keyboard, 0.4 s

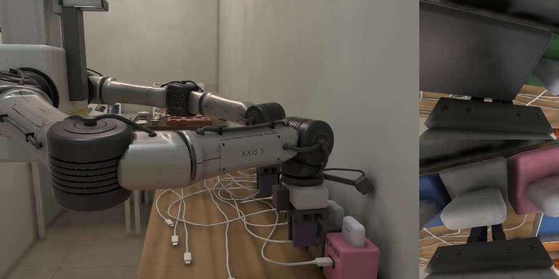R 163 284 531, 5 100 0, 9 -1 -100, 12. L 143 285 784, 5 100 0, 8 0 -100, 15. Base. Camera 333, 0 21 98, 100 -1 0

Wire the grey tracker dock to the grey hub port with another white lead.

R> z15 L> z15
